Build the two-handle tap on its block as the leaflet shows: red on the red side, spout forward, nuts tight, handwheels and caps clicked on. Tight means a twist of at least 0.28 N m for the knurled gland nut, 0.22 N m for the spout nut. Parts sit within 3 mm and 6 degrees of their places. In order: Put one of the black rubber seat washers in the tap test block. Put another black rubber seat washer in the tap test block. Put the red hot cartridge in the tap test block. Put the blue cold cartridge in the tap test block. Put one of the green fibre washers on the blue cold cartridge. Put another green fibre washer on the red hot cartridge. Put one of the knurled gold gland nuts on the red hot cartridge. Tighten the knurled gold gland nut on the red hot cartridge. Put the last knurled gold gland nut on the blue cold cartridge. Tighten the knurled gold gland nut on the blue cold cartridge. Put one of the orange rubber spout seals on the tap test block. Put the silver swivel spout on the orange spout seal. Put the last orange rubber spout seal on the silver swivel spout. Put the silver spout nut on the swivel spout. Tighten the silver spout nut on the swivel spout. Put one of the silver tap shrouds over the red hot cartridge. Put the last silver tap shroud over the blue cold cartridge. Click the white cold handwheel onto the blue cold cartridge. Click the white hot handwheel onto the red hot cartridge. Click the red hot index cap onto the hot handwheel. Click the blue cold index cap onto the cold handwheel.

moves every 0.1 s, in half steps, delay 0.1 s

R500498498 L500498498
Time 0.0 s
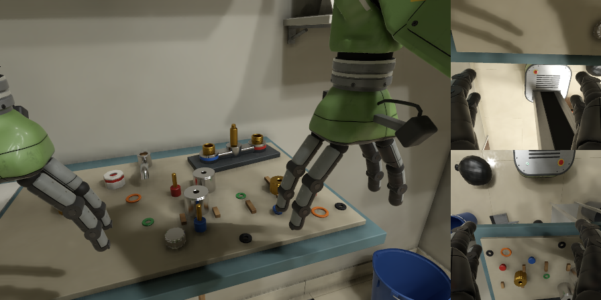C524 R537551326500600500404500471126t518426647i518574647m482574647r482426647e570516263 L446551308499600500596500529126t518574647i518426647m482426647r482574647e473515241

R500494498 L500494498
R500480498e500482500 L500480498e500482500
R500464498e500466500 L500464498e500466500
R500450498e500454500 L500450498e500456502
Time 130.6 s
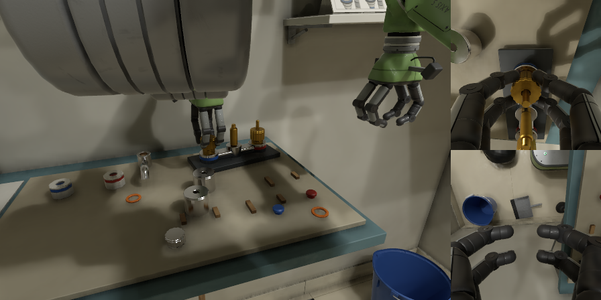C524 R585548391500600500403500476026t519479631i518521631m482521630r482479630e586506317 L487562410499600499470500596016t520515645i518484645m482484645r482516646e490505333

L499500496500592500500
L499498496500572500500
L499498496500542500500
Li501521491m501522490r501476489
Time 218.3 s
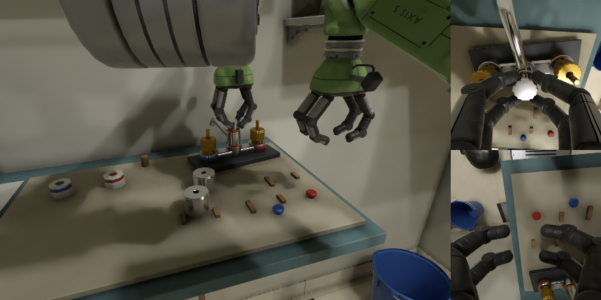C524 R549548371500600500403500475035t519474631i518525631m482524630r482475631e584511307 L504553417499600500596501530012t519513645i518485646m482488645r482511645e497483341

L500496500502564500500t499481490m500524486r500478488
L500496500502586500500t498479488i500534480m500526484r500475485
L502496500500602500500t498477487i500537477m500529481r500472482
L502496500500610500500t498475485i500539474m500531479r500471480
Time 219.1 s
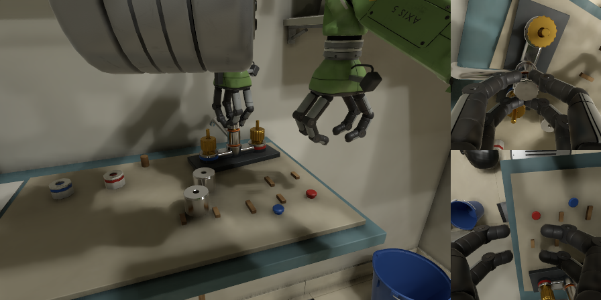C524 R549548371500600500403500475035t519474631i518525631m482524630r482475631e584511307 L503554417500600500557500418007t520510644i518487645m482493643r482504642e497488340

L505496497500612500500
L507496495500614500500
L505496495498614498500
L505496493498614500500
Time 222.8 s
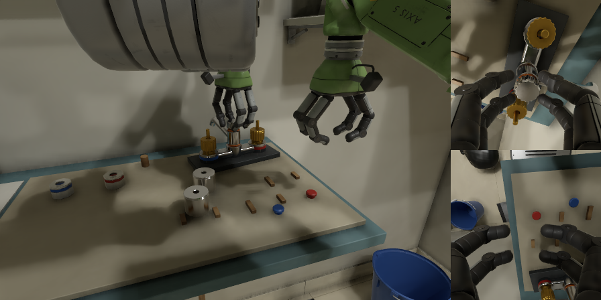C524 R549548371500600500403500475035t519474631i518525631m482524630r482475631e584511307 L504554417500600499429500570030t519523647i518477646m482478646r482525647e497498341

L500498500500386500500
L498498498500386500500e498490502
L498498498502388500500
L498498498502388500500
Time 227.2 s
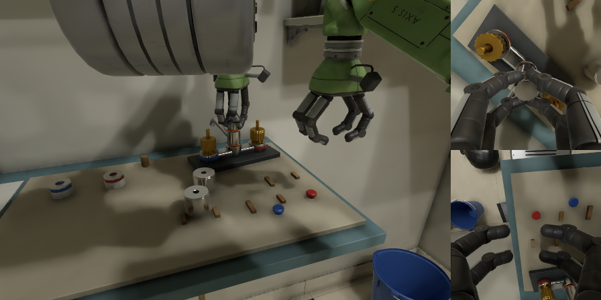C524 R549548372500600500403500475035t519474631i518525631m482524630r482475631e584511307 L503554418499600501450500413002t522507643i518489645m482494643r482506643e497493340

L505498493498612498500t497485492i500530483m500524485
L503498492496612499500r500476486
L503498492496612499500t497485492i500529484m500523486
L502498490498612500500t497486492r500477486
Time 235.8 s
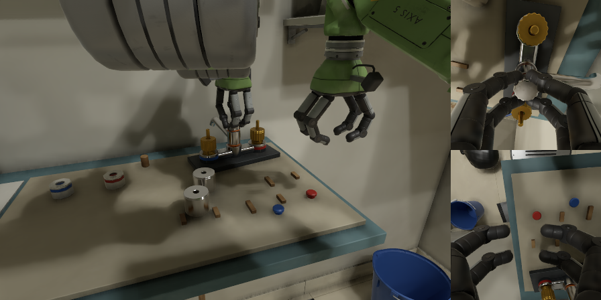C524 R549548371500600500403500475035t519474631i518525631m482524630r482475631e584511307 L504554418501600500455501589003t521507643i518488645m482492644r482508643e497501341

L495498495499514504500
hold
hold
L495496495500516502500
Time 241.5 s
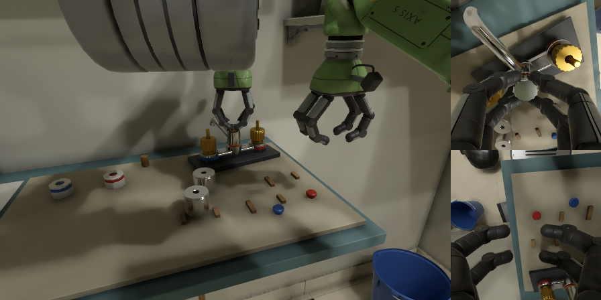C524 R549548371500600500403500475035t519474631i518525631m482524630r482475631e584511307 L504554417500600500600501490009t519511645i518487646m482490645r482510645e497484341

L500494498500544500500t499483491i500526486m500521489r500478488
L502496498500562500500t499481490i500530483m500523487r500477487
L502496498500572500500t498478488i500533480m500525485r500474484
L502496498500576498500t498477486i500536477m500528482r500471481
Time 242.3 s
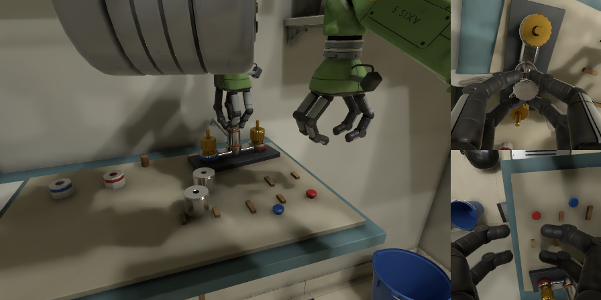C524 R549548371500600500403500475035t519474631i518525631m482524630r482475631e584511307 L504555417499600500551501414007t520510645i518487645m482492644r482507644e497487340

L505496497500540498500m501526484r501473483
Li501533480m501526485r501474484
hold
hold
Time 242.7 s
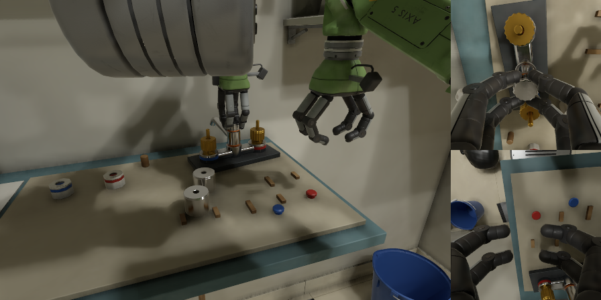C524 R549548371500600500403500475035t519474631i518525631m482524630r482475631e584511307 L503555417500600500530500404007t520510645i518487645m482492644r482507644e497489340

Lt498480489i501533480m501525485r501474484
L505496497500510498500i501533481m501525486r501475485
L505496497500530498500i501533481m501524486r501475485
L505498497500548498500i501533480m501524486r501475485
L505498497500562498500i501533480m501524486r501475485
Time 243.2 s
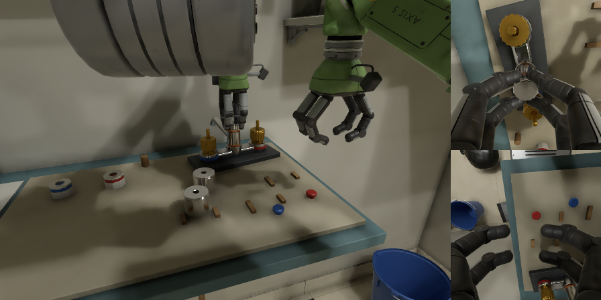C524 R549548371500600500403500475035t519474631i518525631m482524630r482475631e584511307 L503555417500600500516500401007t520510645i518487645m482492644r482507644e497489340

L505498497500570498500i501532480m501524486r501475485
L505498495500574498500i501532480m501524486r501475485
L505498495500574498500i501532480m502524486r502475485
L505498495500572498500t497480489i502533480m502524486r502475485
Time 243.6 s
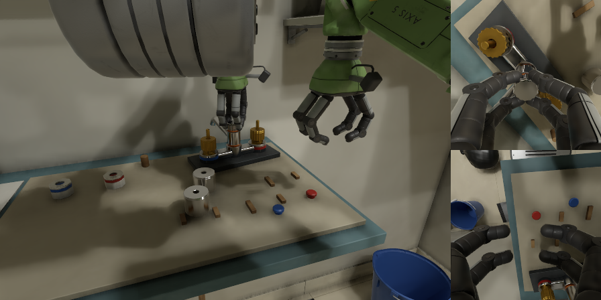C524 R549548371500600500403500475035t519474631i518525631m482524630r482475631e584511307 L503555417500600500466500406007t520510645i518487645m482492644r482508644e497491340

L505498493498572500500i502533480m502524486r502475485
L505498493498574500500i502533480m502524486r502475485
L506498491498572498500i502533480m502524486r502475485
L504496491498566498500i502533480m502523487r502475486
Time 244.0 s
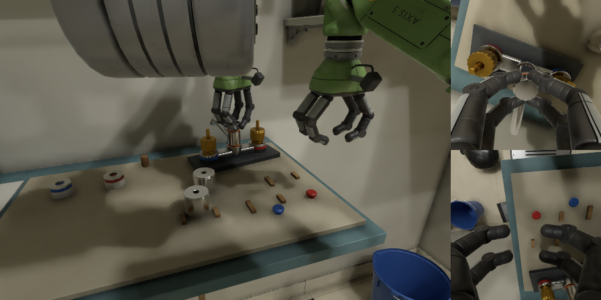C524 R549548372500600500403500475035t519474631i518525631m482524630r482475631e584511307 L503555418500600500423500437007t520510645i518487645m482492644r482508644e497493340

L504496491498548498500i502533480m502523487r502475486
L504496491498524500500i502533480m502523487r502475486
Li502533480m502523487r502475486
Lt497480489i502533480m502523487r502476486
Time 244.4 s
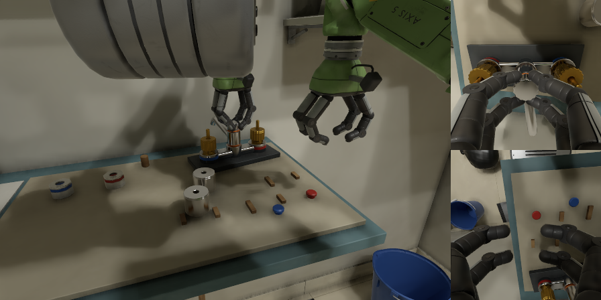C524 R549548372500600500403500475035t519474631i518525631m482524630r482475631e584511307 L503555418500600500408500461007t520510645i518487645m482492644r482508644e497495340

Li502532480m502522487r502476486
L504496491498510498500t497481489i502532480m502522487r502476486
L504496491498528498500i502532480m502522488r502476486
L504496491498548500500i502532480m503522488r502476486
L502496490498562500500i502532480m503522488r503476486
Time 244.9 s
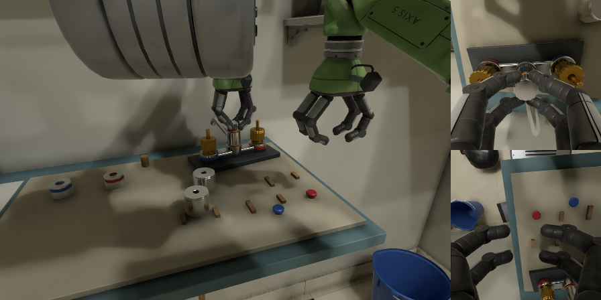C524 R549548372500600500403500475035t519474631i518525631m482524630r482475631e584511307 L503555418500600500405500469008t519510645i518487645m482492644r482508644e497495340

L502496490498570500500i502532480m503522488r503476486
L500496490498572500500t497480489i502533480m503522488r503476486
L500498490498572500500i503533480m503522488r503476486
L500496490496572499500i503533480m503522488r503476486
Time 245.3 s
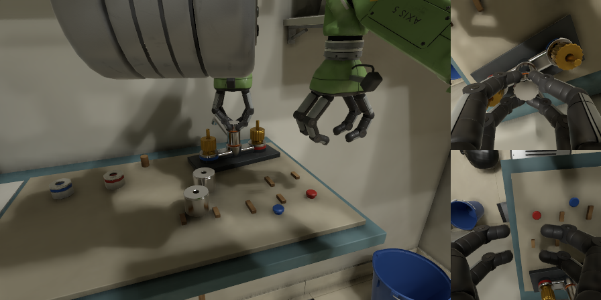C524 R549548372500600500403500475035t519474631i518525631m482524630r482475631e584511307 L504555418500600501401500517008t519511645i518487645m482493644r482508644e497497340

L499496492496568501500i503532480m503521488r503476486
L498496491498564502500i503532480m503521488r503476486
L498496491498548500500i503532480m503521488r503476486
L498496491498524500500i503532480m503521488r503476486
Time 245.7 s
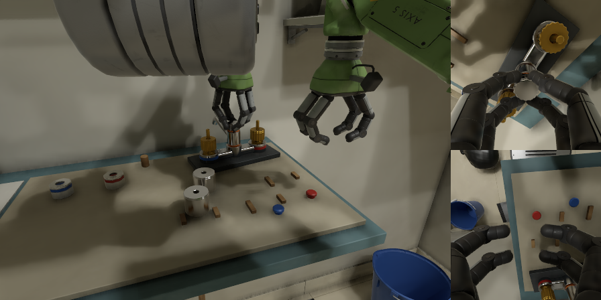C524 R549548371500600500403500475035t519474631i518525631m482524630r482475631e584511307 L504555418500600500422500562008t519511645i518487645m482493644r482508645e497499340

Li503532480m503520488r503476486
Li503532479m503520488r503476486
Li503532480m503520489r503476487
L498496491498510502500i503532479m503520488r503476486
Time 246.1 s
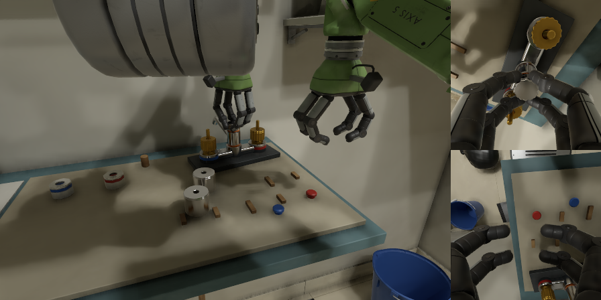C524 R549548372500600500403500475035t519474631i518525631m482524630r482475631e584511307 L504555418501600500429500570008t519511645i518487645m482493644r482508645e497500340

L498496491498528502500i503532479m503520488r503476486
L497496493498548502500i503532480m503520489r503476486
L497496493498562502500i503532480m503520489r503476486
L497496493498568502500i503533479m504520489r503476486
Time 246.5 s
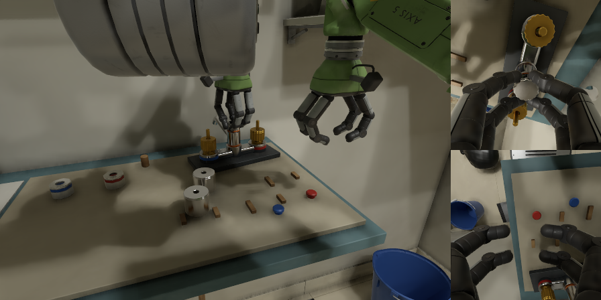C524 R549548371500600500403500475035t519474631i518525631m482524630r482475631e584511307 L504555418500600500443500582008t519511645i518487645m482493644r482508645e497500340

L497496495498570502500i503533479m504520489r504476486
L497496495500572502500i503533479m504520489r504476486
L497496495500572502500i503533479m504520489r504476486
L499496496500570502500i503533479m504520489r504476486
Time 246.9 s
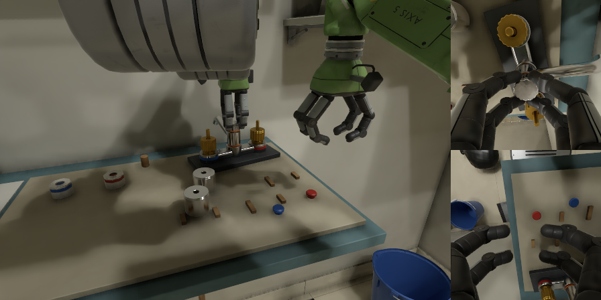C524 R549548371500600500403500475035t519474631i518525631m482524630r482475631e584511307 L504555418501600500491500600008t519510645i518487645m482493644r482508645e497501340

L499496496500564502500i503533479m504519489r504476486
L499496496500548502500i504533479m504519489r504476486
L498496498500524502500t496481490i504532480m504516491r504479488
Li504532480m504515492r504479488
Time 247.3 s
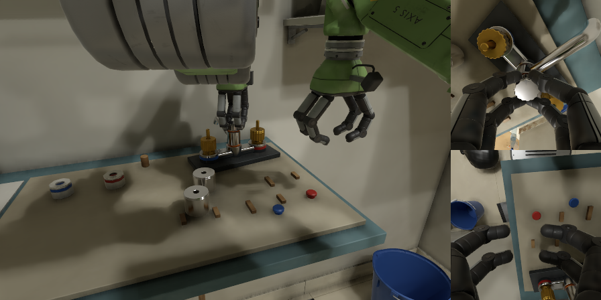C524 R549548371500600500403500475035t519474631i518525631m482524630r482475631e584511307 L504555417500600500534500594007t520510645i518487645m482495644r482507644e497503341

Li504531481m504513493r504480489
Lt496483490i504531481m504513493r504481489
L498496498502510502500t496483491i504530482m505512494r504481490
L498496498502526502500i504530482m505512494r505482490
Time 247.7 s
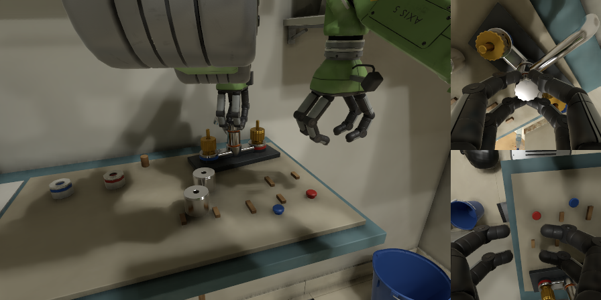C524 R549548371500600500403500475035t519474631i518525631m482524630r482475631e584511307 L504555417500600499537501593007t520510645i518487645m482496644r482506644e497503341

L498496500502538500500i504530482m505511494r505482490
L498496500502544500500t497483492i500528486m500519488r500477487
L498496500502536502500
Lt497489494i500520491m500514492r500481490
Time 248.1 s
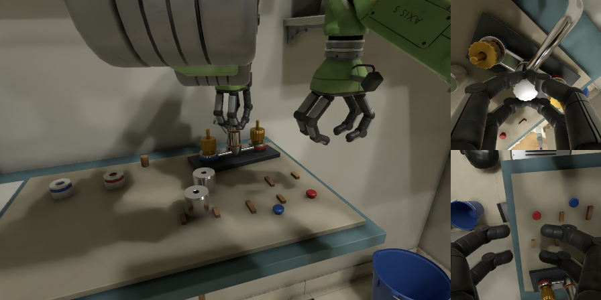C524 R549548371500600500403500475035t519474631i518525631m482524630r482475631e584511307 L504555417500600500559500581000t521505644i518492643m482498642r482506643e497503341

Lt497492496i500517494m500511495r500484493
Lt497495497i500513496m500507497r500487495
Lt497497498i500509497m500504498r500491496
L500498500t498498499i500507498m500502499r500492497
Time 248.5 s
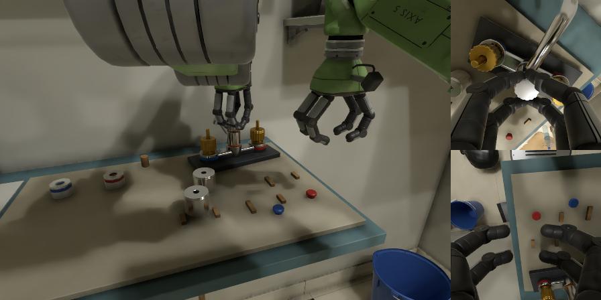C524 R549548371500600500403500475035t519474631i518525631m482524630r482475631e584511307 L504555417500600500563500578000t522506645i518492644m482497643r482508645e497503341

L500498500502498500500t498505500i500498500m500494501r500501499
L500498502502492500500t498514502i500489502m500484503r500511501
L500498500500486500500t498517502i500486502m500481503r500514501
L498498498500472502500t498515502i500488502m500481504r500514502
L497498495500450502500t498507500i500492501m500485502r500507501
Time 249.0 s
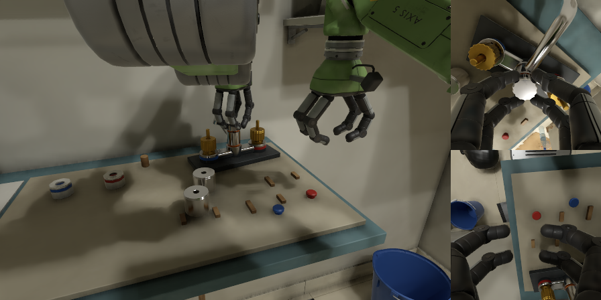C524 R549548371500600500403500476035t519474631i518525631m482524630r482475631e584511307 L505554418500600500558500581020t520518646i518482646m482487645r482517646e497503341

L499498496500424500500t498501500i500498500m500496500
L501498496500400500500t499499500m500501500
L501500496500398500500r500499500
L500500498500412500500i500501500m500502500
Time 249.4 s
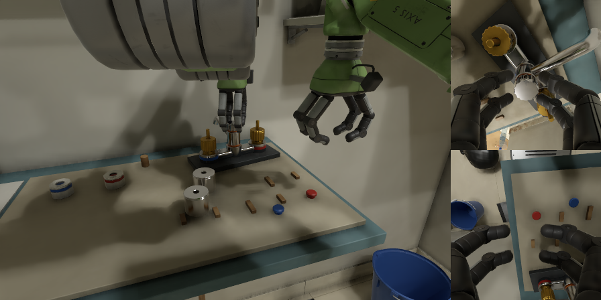C524 R549548371500600500403500475035t519474631i518525631m482524630r482475631e584511307 L504554418499600499509501600031t518523646i518476647m482475647r482523647e497501341

L498500498500440500500
L498498498500472500500
hold
Le500524502
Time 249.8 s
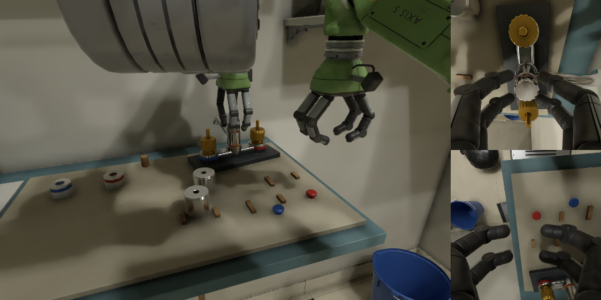C524 R549548371500600500403500475035t519474631i518525631m482524630r482475631e584511307 L504554418500600499464501593030t518523647i518477646m482477647r482523647e497499341

L501498496
hold
L500498498
Lt500495500i500505500m500506500r500494500
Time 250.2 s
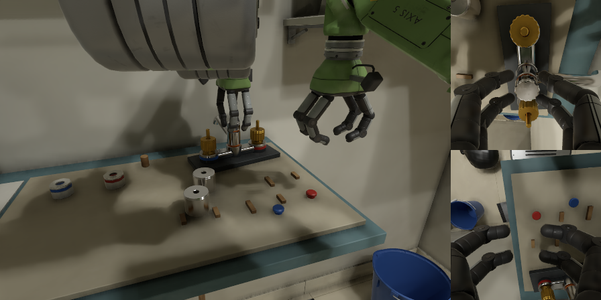C524 R549548371500600500403500475035t519474631i518525631m482524630r482475631e584511307 L504554417500600499464501593030t518523647i518477646m482477647r482523647e497501341

Lt500489500i500511500m500511500r500489500
L500498498500502500500t500491500i500509500m500509500r500492500
L500498498500504500500t500492497i500512496m500512496r500488496
L501498496500506500500t500481491i500525488m500526487r500474487
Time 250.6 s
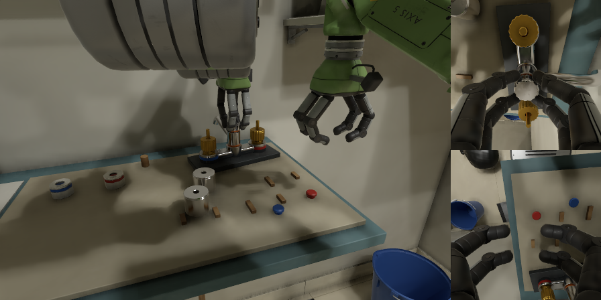C524 R549548371500600500403500475035t519474631i518525631m482524630r482475631e584511307 L504554418499600499465501594014t518515647i518485647m482486647r482515647e497501341

L501498496502510500500t500476488i500531482m500532482r500467481
L499496496502522500500i500529484
L499496496500536500500t499483492i500526486m500525486r500472485
L498498498500544500500t498485492i500525487m500522487r500473486
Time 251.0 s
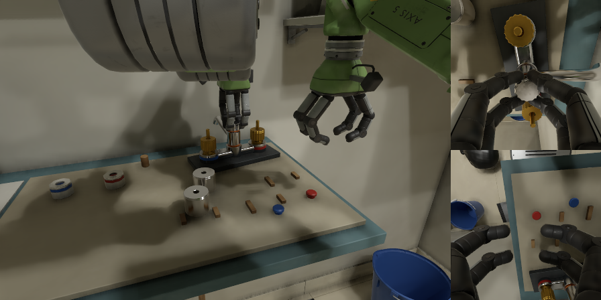C524 R549548371500600500403500475035t519474631i518525631m482524630r482475631e584511307 L504555417500600499477501597003t521508644i518490645m482493644r482511646e497502341

L498498500502546500500t497485492i500526486m500522487r500473484
L496496499502536500500r500474485
L496496499t496492495i500526486m500519488r500475486
L496498499500506502500t497497499i500520490m500512494r500479490
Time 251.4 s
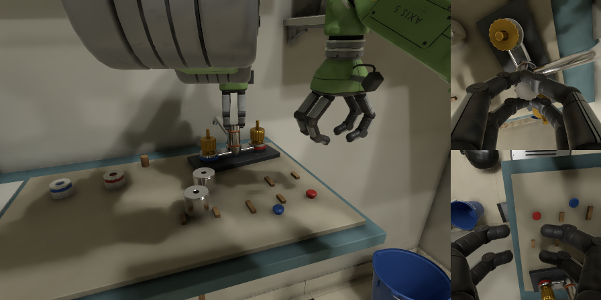C524 R549548371500600500403500475035t519474631i518525631m482524630r482475631e584511307 L504555417500600500504500600000t522498640i518492644m482500641r482507644e497502341

Lt497500501i500516493m500508496r500484493
Lt497502502i500513495m500505498r500487495
L496498501500504502500t497505503i500508498m500500501r500492497
L496498501500512502500t496507503i500505499m500497502r500494498
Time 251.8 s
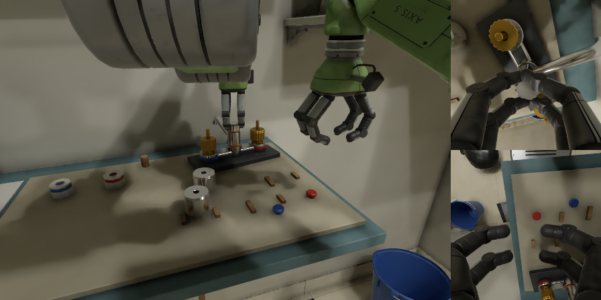C524 R549548371500600500403500475035t519474631i518525631m482524630r482475631e584511307 L504554417500600499506501600000t522500642i518491645m482499642r482509646e497502341

L496500499502518502500t496508503i500504499m500496502r500495498
L496500499502522502500i500502500m500494503r500496499
L498502502500520500500t496509504m500492503r500497499
Lt496510505i500503499m500491504
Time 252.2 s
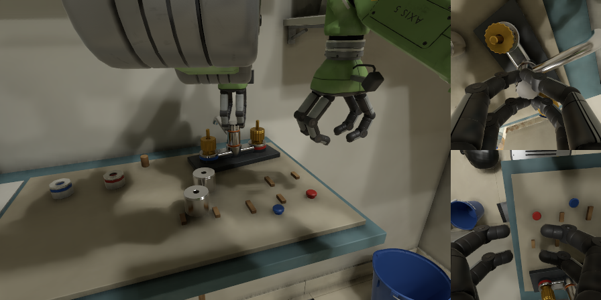C524 R549548371500600500403500475035t519474631i518525631m482524630r482475631e584511308 L504554417500600500518501598000t523499641i518488647m482501642r482511647e497503341

Lt495511505i500503499m500490504r500497499
Lt495512505i500503499e500510500
hold
Li500503499m500490504
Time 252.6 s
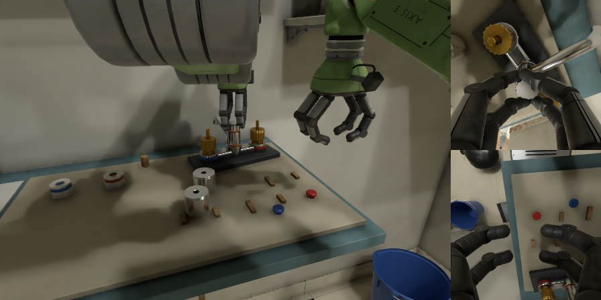C524 R549548371500600500403500475035t519474631i518525631m482524630r482475631e584511308 L504554417500600499520501598000t523498641i518487647m482500642r482512647e497503341

Lr500498499
R500496498 Lt497513505i500502499m500489504r500499499
R503492496 Lt497517506i500497500m500484505r500504500
R510490490 Lt497522506i500493500m500479505r500509500
R518492477 L496500501t497524506i500492500m500478505r500510500
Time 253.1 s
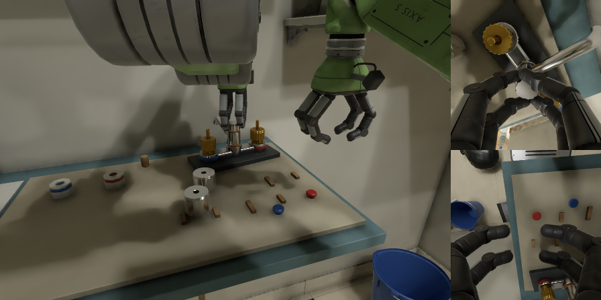C524 R550547371500600500403500476035t519474631i518525631m482524630r482475631e584511307 L504554417500600499520501598000t523498641i518485647m482499641r482513647e497503341

R524496468 L496498501t497529507m500475506
R525504464 L500492500t497526505m500481503
R520508471 L501480496t497506501m500495501
R514510480 L505466495t498497500m500501500
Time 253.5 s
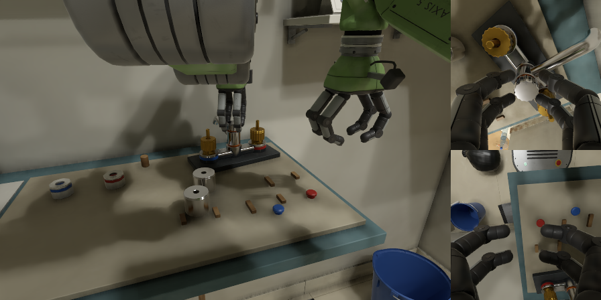C524 R554547366499600500403500475035t519474631i518525631m482524630r482475631e588511301 L504554418500600499521501598033t520527647i518478647m482475647r482522647e497503342

R506506489 L502464490500496500500m500504500
R501504494 L493474480500490500500
L486488465500480500500t500498500
L481498450500470500500e491526462
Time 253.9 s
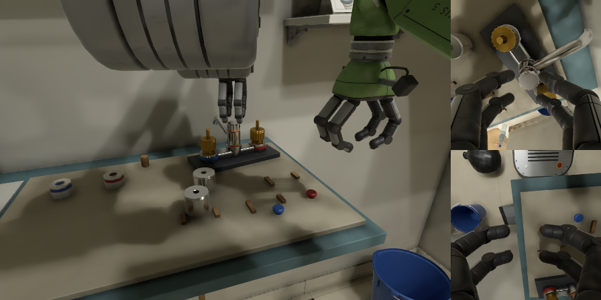C524 R556548363500600500403500475035t519474631i518525631m482524630r482475631e589512298 L504548416500600500517500598030t518524647i518478647m482476647r482523647e497501340

L474506432500460500500
L469510415498450500500
L463512402498444500500
L460512397498440502500e483510405
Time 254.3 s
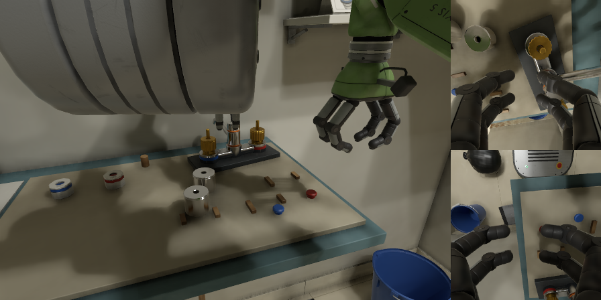C524 R556548363500600500403500475035t519474631i518525631m482524630r482475631e589512298 L499548403500600501489499599029t518522647i518477647m482477647r482523647e494507328

L462516399498440500500
L463520404496442499500
L466528408496444499500
L468528419498450502500
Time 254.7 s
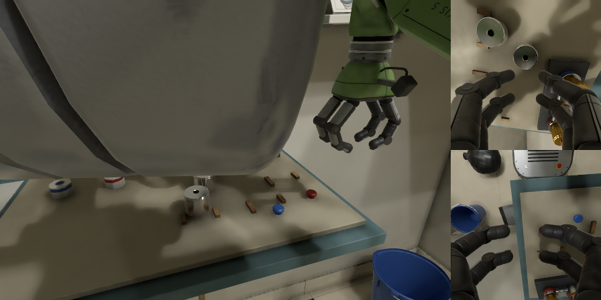C524 R556548363500600500403500475035t519474631i518525631m482524630r482475631e589511298 L491552381500600501449500586029t518522647i518477647m482477647r482523647e491511307

L472528430498458502500
L476526441498464500500
L484526454498472500500
L490530468498482500500
